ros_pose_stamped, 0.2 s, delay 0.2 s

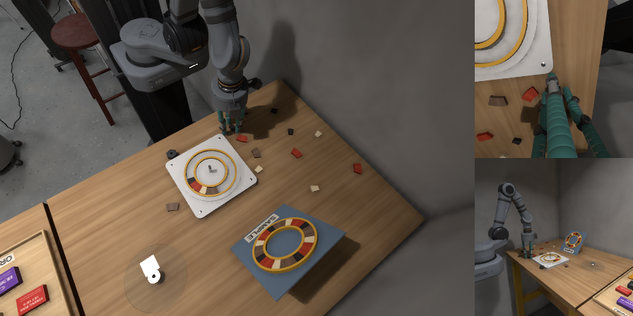R 401 97 18, 0 0 -100, -80 -60 0, 36. Base. Camera 785 -159 681, -37 28 -89, 57 82 2
pose: {position: {x: 0.4014, y: 0.0967, z: 0.0182}, orientation: {x: 0.895, y: -0.447, z: -0.002, w: 0.001}}
gripper: {position: 0.0364}
base: {forward: 0.0000, left: 0.0000, turn_left: 0.000}

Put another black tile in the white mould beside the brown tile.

pose: {position: {x: 0.4015, y: 0.0961, z: 0.0180}, orientation: {x: 0.895, y: -0.447, z: 0.003, w: 0.000}}
gripper: {position: 0.0234}
base: {forward: 0.0000, left: -0.0003, turn_left: 0.000}
